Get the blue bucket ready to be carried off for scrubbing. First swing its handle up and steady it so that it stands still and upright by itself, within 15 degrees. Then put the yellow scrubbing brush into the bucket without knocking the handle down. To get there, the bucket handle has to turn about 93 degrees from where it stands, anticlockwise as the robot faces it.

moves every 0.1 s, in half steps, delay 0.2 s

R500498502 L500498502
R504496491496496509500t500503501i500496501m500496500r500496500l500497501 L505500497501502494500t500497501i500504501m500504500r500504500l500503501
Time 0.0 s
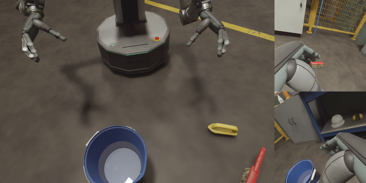C553 R401605390567554450440499420114t518487647i525624648m505625649r485625645l467623622e330611499 L564623394458565436419504558114t518513647i525376648m505376649r485375645l467377622e573648507

R511494477491492521500t500507501i500493501m500493500r500493500l500495503 L512504489501506485500t500493501i500507501m500507500r500507500l500505503
R520492456482484535500t500510501i500491500m500490500r500490500l500493504 L522508480502510475500t500490501i500509500m500510500r500510500l500507504
R529490440477480549500t500510500i500491500m500490500r500490500 L530512472502514465500t500495500i500504500m500505500r500505500
R534490430472476556500t500510500i500491500m500489500r500490500l501494503 L537514466502516458500t500497500i500503500m500505500r500505500l500502501
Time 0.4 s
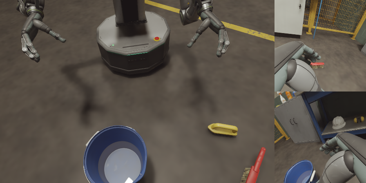C553 R401605388565557450443494418108t518493648i525618650m505619649r485619645l466619624e331612498 L565623394459566437420507560107t518507648i525382650m505381649r485381645l467381624e573648507

R537490425470474561500t500510500i500490500m500489500r500490500l500494502 L540516461503518454500t499500500i500501500m500501500l500502501
R538490421470472561500t500503500i500501500m500499500r500495500l500494502 L543516459503520452500t500489501i500507500m500503500
R540490420468470561500t500511500i500495500m500498500r500495500l500494502 L543516459504520450500t500499500i500500499r500501500
R540490418469468559500t500500499i500498500m500498500r500499500l500495501 L543518459504520450500t500497500i500502500m500502500
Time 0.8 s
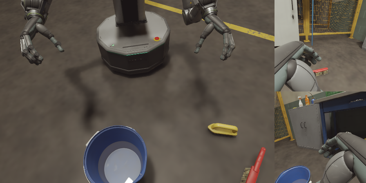C553 R406604377554567449459467415082t518506648i525605649m505605649r485606645l467610628e341621488 L571626388469575442429523567098t518503648i525387649m505386649r485387645l467386627e577646505

R540490418468466555500t500502500m500495500r500496500 L543518459504520450500t500503499i500499500
R538492419469466551500t500500499i500497500m500495500 L543518459505520452500
R536492419470464544500t501514500i500494500m500497500r500498500 L543518459505522452500i500499500
R534492422470464538500t501529497i500486499m500494499 L543520459505522452500
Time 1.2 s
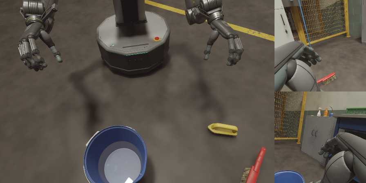C553 R412604363540574445492443418076t518509648i525603649m505602649r485602645l467604630e354626475 L579630381487584447448539576093t518500648i525389649m505388649r485387645l467387627e582643500

R531490425471462532500t500498500i500500499m500499500 L543518459505522452500
R530490429471464526500t499489500i500503500r500499500l500499500 L543520459505520452500
R527490432474464521500t499483501i500506500m500503500r500499500l501500500 L543520459505520452500
R526492436475466516500i500502500r499500500 L543522459507520451500
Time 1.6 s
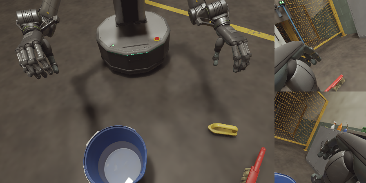C553 R416603352536573442517434427058t518522648i525597649m505599649r485601645l467604630e359625468 L585633375501587450466547581094t518500648i525388649m505388649r485387645l467387627e585641498

R522492439476468512500r500501500 L545520458507522451500
R521490443477470508500 L544520461507522451500
R518490446478472503500l499500500 L544522461507522451500
R518490448478474501500 L542520461507520453500
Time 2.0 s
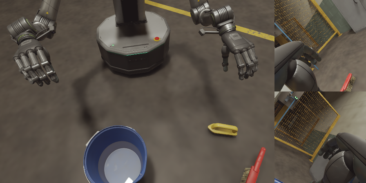C553 R421602340541568440538427443073t517511648i525600649m505601649r485602645l468604630e363621458 L594637368520586453491550586094t518500648i525388649m505388649r485387645l467387627e588638494

R518492448478474501500 L541520463506518455500
R518494455479476499500 L536518469505516460500
R515492461481480498500 L531514474504514466500
R510492473485486497500 L522508482502512475500
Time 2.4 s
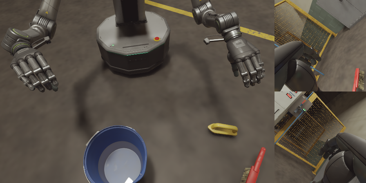C553 R424601333549563439545422456073t518510648i525600649m505601649r485602645l467604630e366619452 L600640363534581453510547588094t518500648i525388649m505388649r485387645l467387627e589636491

R504494485
hold
L502500500
hold
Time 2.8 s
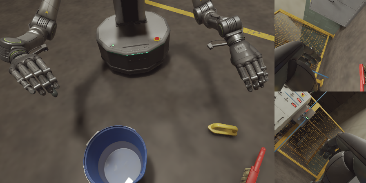C553 R426600329554558439547419465073t518510648i525600649m505601649r485602645l467604630e369616447 L604641359542577452522543587094t518500648i525388649m505388649r485387645l467387627e590635489

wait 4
R500496502 L500496502
hold
hold
R499496502
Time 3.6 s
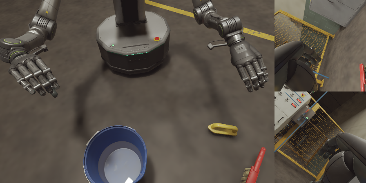C553 R426600329554558439547419465073t518510648i525600649m505601649r485602645l467604630e370616446 L604641359542577451522543587094t518500648i525388649m505388649r485387645l467387627e590635489

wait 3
R500498502
R500502502 L500502502
R500510502e503512497 L500510502e497512497
R500522502e503524497 L500522502e497524497
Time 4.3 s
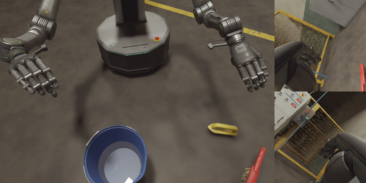C553 R426600329554558439547419465073t518510648i525600649m505601649r485602645l467604630e369616447 L604641359542577451522543587094t518500648i525388649m505388649r485387645l467387627e590635489

R500534502e503538497 L500534500e497538495
R500544502e503548497 L500544500e497548495
R500552502e503554497 L500554500e497554497
R500564502e506560499 L500564502e494560499
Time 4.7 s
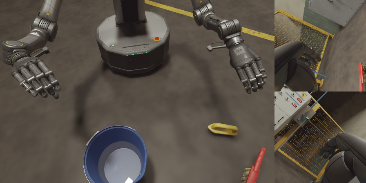C553 R426604329554558439547419465073t518510648i525600649m505601649r485602645l467604630e369620447 L604646359542577451522543587094t518500648i525388649m505388649r485387645l467387627e590639489

R500564500e506560499 L500566502e494560499
R500564502e506560499 L499564502e494560499
R500558502e504558499 L498560500e495558497
R500554502e503556497 L500554500e497556497
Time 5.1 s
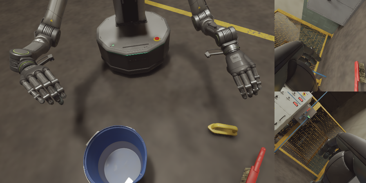C553 R426614329554558439547419465073t518510648i525600649m505601649r485602645l467604630e370630447 L604656360542577452522543587094t518500648i525388649m505388649r485387645l467387627e589649489

R500554502e503556497 L500554500e497556497
R500552500e503556497 L500552502e499556496
R500554502e503558497 L500554502e497558497
R500554502e503558497 L500554502e499558496
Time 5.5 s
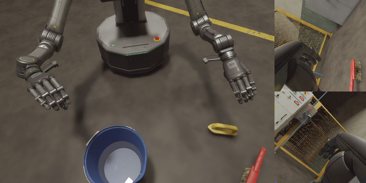C553 R426623329554558439547419465073t518510648i525600649m505601649r485602645l467604630e370638447 L604665359542577451522543587094t518500648i525388649m505388649r485387645l467387627e589657489

R500556502e503558497 L500556500e497558497
R500556500e503558497 L500556500e497558497
R500554500e501558498 L500554500e497558497
R500556500e503558497 L500556502e497558497
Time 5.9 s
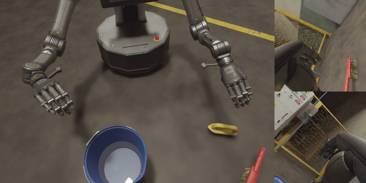C553 R426632329554558439547419465073t518510648i525600649m505601649r485602645l467604630e370647447 L604674359542577451522543587094t518500648i525388649m505388649r485387645l467387627e589666489

R500554502e501558498 L500554502e497558497
R500554502e501558498 L500554502e497558497
R500556502e502558500 L500556500e497558497
R500554502e501558498 L500554500e497558497
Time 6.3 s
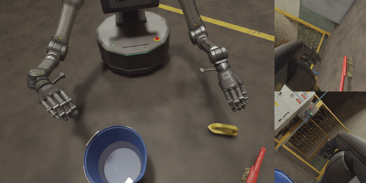C553 R426641329554558439547419465073t518510648i525600649m505601649r485602645l467604630e370656447 L604683360542577451522543587094t518500648i525388649m505388649r485387645l467387627e589675489

R500556502e501558498 L500556500e497558497
R500556500e501558498 L500556500e497558497
R500556500e501558498 L500556502e498558499
R500556500e502558500 L500558502e498558499
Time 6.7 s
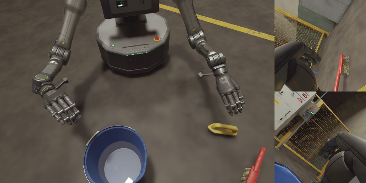C553 R426650329554558439547419465073t518510648i525600649m505601649r485602645l467604630e370665447 L604692359542577451522543587094t518500648i525388649m505388649r485387645l467387627e589684489

R500554502e502558500 L500554502e498558499
R500556502e502558500 L500556500e498558499
R500554502e502558500 L500554500e497558497
R500554500e501558498 L500554500e497558497
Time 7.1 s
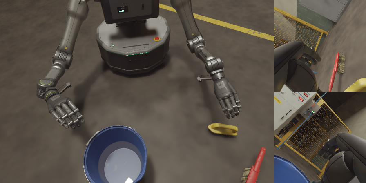C553 R426658329554558439547419465073t518510648i525600649m505601649r485602645l467604630e370672447 L604699360542577451522543587094t518500648i525388649m505388649r485387645l467387627e589691489

R500554500e501558498 L500554500e497558497
R500550500e501556498 L500550500e499558496
R500542502e499552496 L500542500e501554496
R500532502e499542496 L500532502e501542496
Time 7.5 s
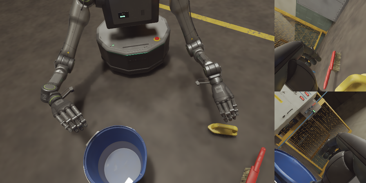C553 R426667329554558439547419465073t518510648i525600649m505601649r485602645l467604630e370681447 L604708360542577451522543587094t518500648i525388649m505388649r485387645l467387627e589700489

Re500528498 L500520502e499528496
hold
R500502500
hold
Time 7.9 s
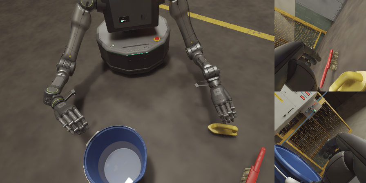C553 R426672329554558439547419465073t518510648i525600649m505601649r485602645l467604630e370688446 L604713360542577451522543587094t518500648i525388649m505388649r485387645l467387627e590707489

hold
hold
L500500500
hold
R502508500
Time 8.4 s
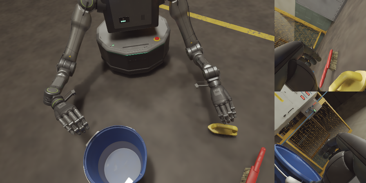C553 R426672329554558439547419465073t518510648i525600649m505601649r485602645l467604630e370688446 L604714360542577451522543587094t518500648i525388649m505388649r485387645l467387627e590707489

R509528494
R516552488
R524568482
R531568476500500502500
R540556472
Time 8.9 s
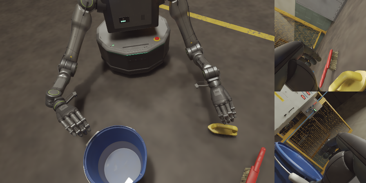C553 R427677328554558439547419465073t518510648i525600649m505601649r485602645l467604630e371689446 L604714360542577451522543587094t518500648i525388649m505388649r485387645l467387627e590707489

R544532469
R539502474
R530468478501500504500
R521432487504502509500
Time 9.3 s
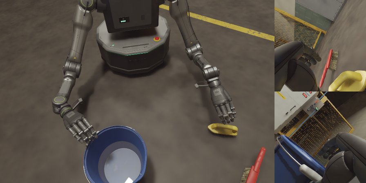C553 R434685323554558439548419465073t518510648i525600649m505601649r485602645l467604630e380691443 L604714360542577451522543587094t518500648i525388649m505388649r485387645l467387627e590707489

R523402486508504515500
R530380480510506522500t501502500
R542372471512506526500t501503500
R556372460513506528500
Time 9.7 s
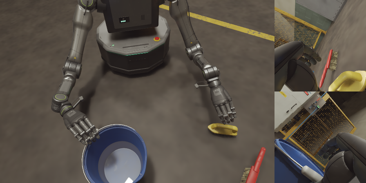C553 R437676321550562440551423463074t517509648i525600649m505601649r485602645l467604630e381688440 L604714360542577451522543587094t518500648i525388649m505388649r485387645l467387627e590707489

R570382450513506528500
R585396442513506528500t500502500
R590414439511506528500
R589434441510506524500
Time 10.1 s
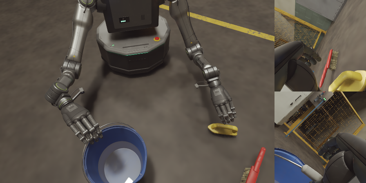C553 R447656313538574444562435456072t518511648i525600649m505601649r485602645l467604630e391672424 L604714360542577451522543587094t518500648i525388649m505388649r485387645l467387627e590708489

R578452448507506521500
R563470456506504515500
R552482467503502512500t499500500
R539490474
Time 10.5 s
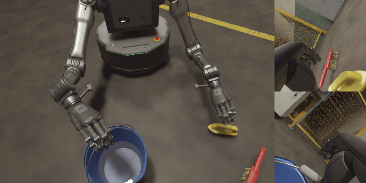C553 R458648305528580447567444451072t518512648i525600649m505601649r485602645l467604630e402660416 L604714359542577451522543587094t518500648i525388649m505388649r485387645l467387627e590708489

R529494483t500499500
hold
hold
hold
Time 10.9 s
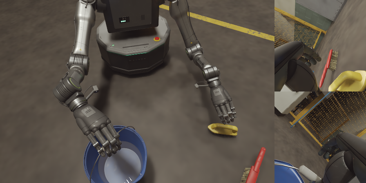C553 R464647301524582448569448450072t518511648i525600649m505601649r485602645l467604630e411652412 L604714360542577451522543587094t518500648i525388649m505388649r485387645l467387627e590707489

hold
hold
R486492510t500497500i500503500m500502500r500503500l501502500 L506516492t500496500i500503500m500503500r500503500l500503501
R474482521t500493500i500507500m500506500r500506500l500506499 L515536484501500498500t500493500i500507500m500507500r500507500l500506502
R465454533498498500500t500491500i500509500m500509500r500509500l500508498 L523556476t500490500i500509500m500509500r500509500l500508502
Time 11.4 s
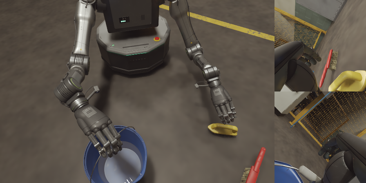C553 R464647301524582448569448450072t518511648i525600649m505601649r485602645l467604630e411652412 L604714360542577451522543587094t518500648i525389649m505389649r485388645l467387627e590707489

R473428548497494503500t500492500i500508500m500508500r500507500l500506498 L528564471t500489500i500510500m500510500r500510500l500509501
R493434574493484512500 L530564470t500489500i500510500m500511500r500510500l500510501
R523464602488474519500r500502500 L528560471t500489500i500511500m500511500r500511500l500510500
R547506616485466524500 L524552473t500490500i500511500m500511500r500511500l500510500
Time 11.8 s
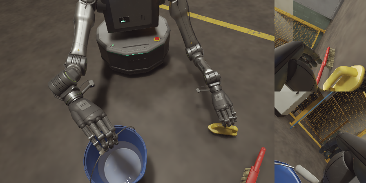C553 R460639307524581447571448453093t518501648i525611649m505611649r485611645l467613627e405653412 L608724355543577452522542588067t518486648i525402649m505402649r485401645l467400630e589707487

R567536622483462525500 L518542479t500491500i500511500m500511500r500511500l500510500
R578556617481460523500 L511526487t500491500i500510500m500510500r500511500l500510500
R585568611481460523500 Lt500491500i500510500m500510500r500511500l500510500
R589576604480460521500 Lt500490500i500511500m500510500r500510500l500511500
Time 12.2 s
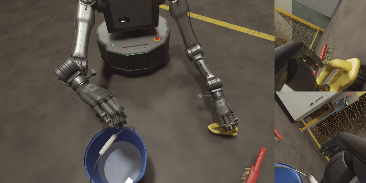C553 R469641325524579443584454471094t518500648i525612649m505611649r485612645l467613627e407664417 L612731352543577452522542588040t518474648i525416649m505416649r485415645l467413630e589706484

R592580597480460519500 Lt500490500i500506500m500505500r500505500l500505500
R593584593480460517500 L500498500t500491500m500505500r500505500l500505500
R593588586480462517500 Lt500496500i500499500m500504500r500504500l500503500
R594592582479462515500 Lt500497499i500505499m500502499r500506500l500505500
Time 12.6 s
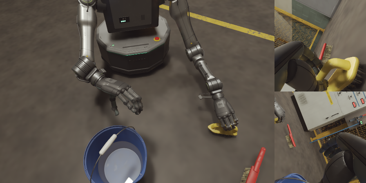C553 R482653340527575440592462494094t518500648i525612649m505611649r485612645l467613627e415677424 L612732351543577452522543588021t518464648i525424650m505424650r485425645l467423630e588706483

R592592574481462515500 Lt501492497i500509498m500503498l500504500
R583584564482466512500 Lt501486495i500511497m500505498
R570568553486472510500
R546544536491482506500 Lt501485496i499510497m500506498r500502500l500502500
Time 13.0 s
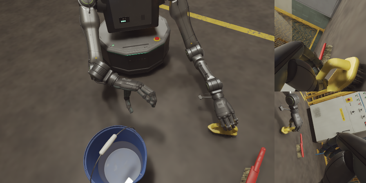C553 R495666350532571438594470514094t518500648i525612649m505611649r485612645l467613627e424686431 L612732351543577452522543588019t518463648i525426649m505425649r485430645l467428630e588706483

R526522521495490503500
hold
hold
hold
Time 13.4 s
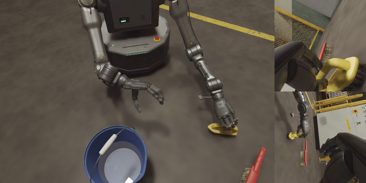C553 R503673356536569437593475525094t518500648i525612649m505611649r485612645l467613627e433692438 L612732351543577452522543588018t518462648i525426649m505426649r485432645l468430630e588706484

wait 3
L500496498
hold
hold
L500496500
hold
hold
L500474500
L498452500
L490422500
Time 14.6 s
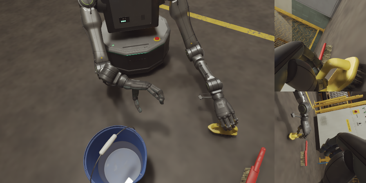C553 R503673356536569437593475525094t518500648i525612649m505611649r485612645l467613627e433692438 L612732351543577452522543588018t518462648i525426649m505426649r485432645l468430630e588705483

L482404500
L469396501
L463400501
L469428501
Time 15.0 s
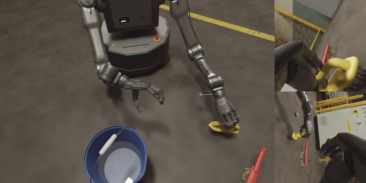C553 R503673356536569437593475525094t518500648i525612649m505611649r485612645l467613627e433692438 L611723351543577452522543588018t518462648i525426649m505426649r485432645l468430630e590704483

hold
L492482500
hold
hold
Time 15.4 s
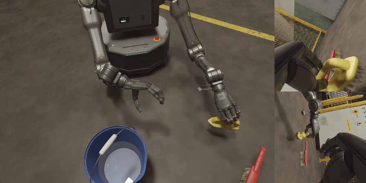C553 R503673356536569437593475525094t518500648i525612649m505611649r485612645l467613627e433692438 L606711351543577452522543588018t518462648i525426649m505426649r485432645l468430630e590703481

hold
L469494499500512500500
L436494499500524500500
L399492500500536500500
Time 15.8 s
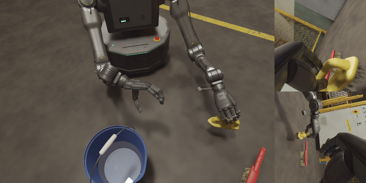C553 R503673356536569437593475525094t518500648i525612649m505611649r485612645l467613627e433692438 L605711351542577452523542588018t518462648i525426649m505426649r485432645l468430630e590703480

L379492501500544500500
L367492502500550500500
L362492501500552500500
L360494499500554502500
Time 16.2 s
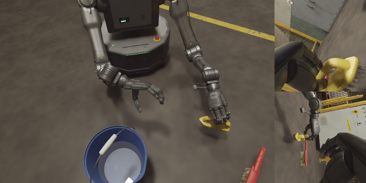C553 R503673356536569437593475525094t518500648i525612649m505611649r485612645l467613627e433692438 L591710351534577445538542582018t518462648i525426649m505426649r485432645l468430630e587705481

L357496498499554502500
L357498498499554502500t500486495
L357504498500554502500
L360512499500554502500
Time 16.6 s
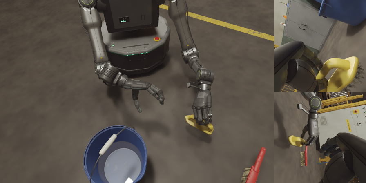C553 R503673356536569437593475525094t518500648i525612649m505611649r485612645l467613627e433692438 L569710350517577438559542569018t518462648i525426649m505426649r485432645l468430630e580706479

L362520499500554502500
L366534498500554502500
L373548496500552502500
L392564497500550502500
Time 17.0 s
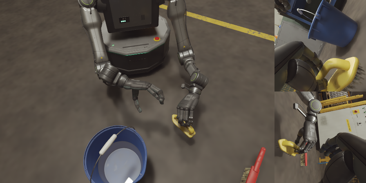C553 R503673356536569437593475525094t518500648i525612649m505611649r485612645l467613627e433692438 L547712350500577436576542550018t518462647i525426649m505426649r485432645l468430630e572707474

L417572498500544502500
L444572499500532502500
L465566500500522502500
L482554500
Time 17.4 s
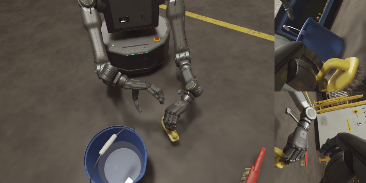C553 R503673356536569437593475525094t518500648i525612649m505611649r485612645l467613627e433692438 L529724349482577438586542527018t518462647i525426649m505426649r485432645l468430630e564704468

L492542502
L496524501
hold
hold
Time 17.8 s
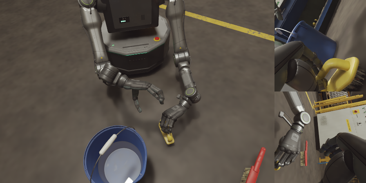C553 R503673356536569437593475525094t518500648i525612649m505611649r485612645l467613627e433692438 L526731349478577439587543523018t518462647i525426649m505426649r485432645l468430630e563704467

hold
hold
hold
L502500500
hold
